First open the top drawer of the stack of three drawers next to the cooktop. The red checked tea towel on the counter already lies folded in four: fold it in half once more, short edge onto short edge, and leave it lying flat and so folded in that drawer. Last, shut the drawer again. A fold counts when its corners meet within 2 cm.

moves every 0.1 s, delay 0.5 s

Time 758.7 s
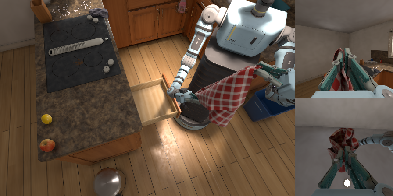C564 R565689336546433442587519546002e567715422 L586604324408474529530501595003e654669338

R500500500
hold
hold
R494500504504499503500 L501502500
R488500508508498505500 L501505499500500499500
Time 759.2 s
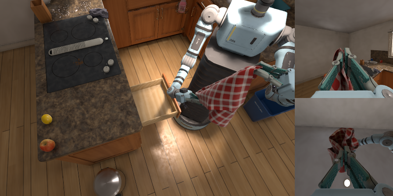C564 R565689336546433442587519546001e568715422 L586604324408474529530501595003e654669338

R485500510509498505500 L501506499
R484500510509498505500 L500506500500500499500
R485501509509498505500 L500506500500500499500
R485500508509498505500 L501506499
R485500509510498506500 L501506499499500499500
R485499509510498506500 L501506499499500499500
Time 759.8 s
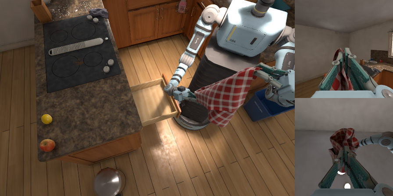C564 R562689338550440438585519549001e565715425 L587605323408475529530501595003e654669338

R485498510509498505500 L501505500500500499500
R485498510509498505500 L501505500500500499500
R485497510510498506500 L501506500499500499500
R485496509510498506500 L501506499499500499500
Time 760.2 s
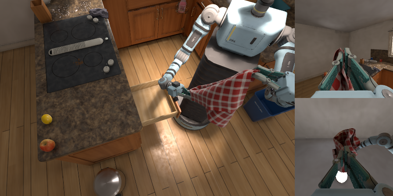C564 R555689342556454432582519555001e557714432 L587608323407476529530501595003e655671338

R485496508510498506500 L501506499500500499500
R486495508509498505500 L501506500500500498500
R486494507509499505500 L501507500
R486493507509499506500 L501506499
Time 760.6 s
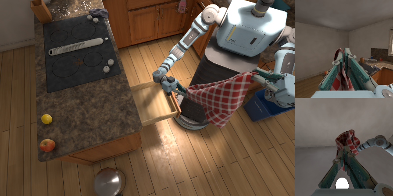C564 R548688347562472427578517560001e546710439 L587611323407478529530501595003e656672339

R486492507510499506500 L501505499500501499500
R486490507510499506500 L501506499
R487491507510499506500 L501506499499500499500
R487491507510499506500 L501505499
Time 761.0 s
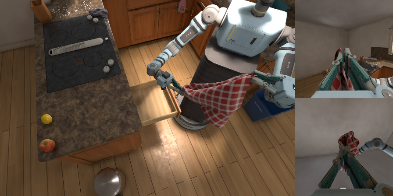C564 R542687350566486426575515564001e540706441 L587613322406480529530501596003e656673339

R487491506509499505500 L501505499500500499500
R488492506508499505500 L501505500500500499500
R493495504 L501504500
R498498501502500501500 L501501500
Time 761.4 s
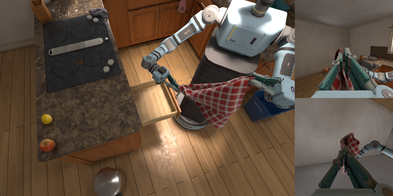C564 R536683353567502426573512567000e533699443 L587616322406481530530500595003e657674339

hold
R501500500
hold
hold
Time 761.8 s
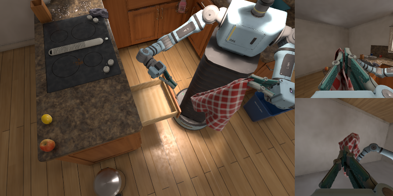C564 R531680356567517428572509569000e528692441 L588618322406482530530501595003e657676339

hold
hold
hold
hold
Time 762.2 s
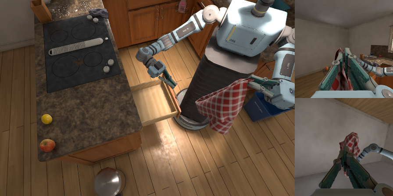C564 R531680356567518428572508569000e527692441 L588618322406483530530501595003e658676339

hold
hold
hold
hold
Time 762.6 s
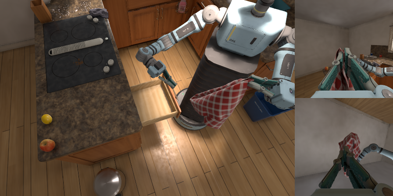C564 R531680356567518428572508569000e527692441 L588618322406482530530501595003e658676339

hold
hold
hold
hold
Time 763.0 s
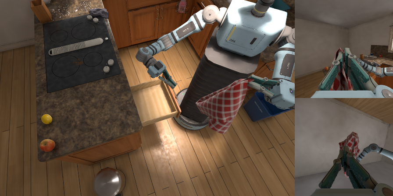C564 R531680356567518428572508569000e527692441 L588618322406482530530501595003e658676339

hold
hold
hold
hold
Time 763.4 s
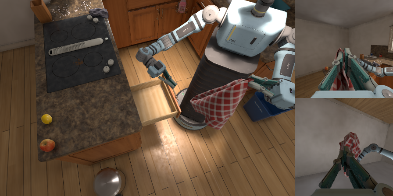C564 R531680356567518428572508569000e527692441 L588618322406482530530501595003e658676339

hold
hold
hold
hold
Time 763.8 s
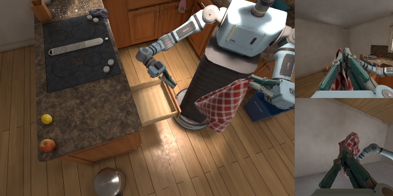C564 R531680356567518428572508569000e527692441 L588618322406482530530501595003e658676339

hold
hold
hold
hold
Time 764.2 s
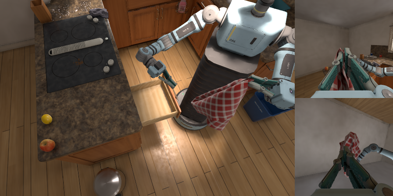C564 R531680356567518428572508569000e527692441 L588618322406482530530501595003e658676339

hold
hold
hold
hold
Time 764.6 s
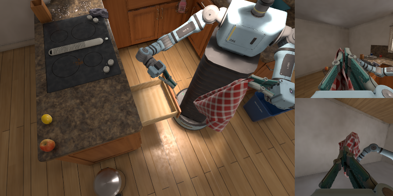C564 R531680356567518428572508569000e527692441 L588618322406482530530501595003e658676339

hold
hold
hold
hold
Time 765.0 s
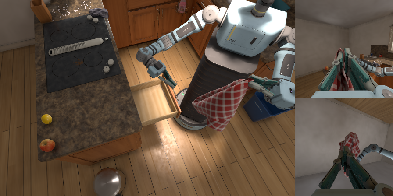C564 R531680356567518428572508569000e527692441 L588618322406482530530501595003e658676339

hold
hold
hold
hold
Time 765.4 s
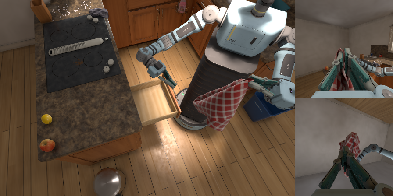C564 R531680356567518428572508569000e527692441 L588618322406482530530501595003e658676339

hold
hold
hold
R505507499496500496540 L500497501
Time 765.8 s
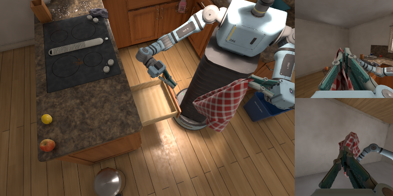C564 R531680356567518428572508569000e527692441 L588618322406482530530501595003e658676339

R509515497493501493540 L499494501500500501500
R512519496491501490540 L499492501
R513519496491501490540 L500492501501500502500
R513520496491501490535 L500492501
